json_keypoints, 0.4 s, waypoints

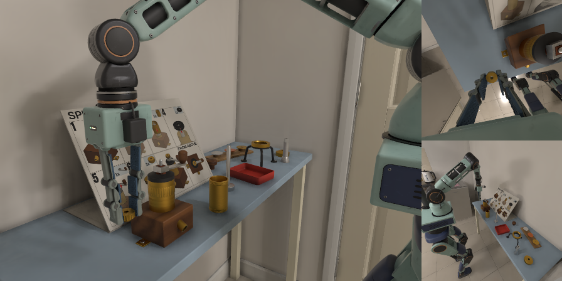R 466 321 118, -1 -1 -100, -6 -100 1, 28. Base. Camera 72 635 357, 54 -81 -23, -83 -56 1
{"arm": {"points": [467.1, 321.3, 237.8, 467.8, 344.5, 117.7, 464.7, 296.7, 118.0]}, "base": [0.0, 0.0, 0.000]}

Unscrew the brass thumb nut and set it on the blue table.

{"arm": {"points": [461.1, 336.1, 159.7, 469.1, 354.4, 39.7, 453.2, 317.6, 39.7]}, "base": [-0.1, -0.2, 0.000]}
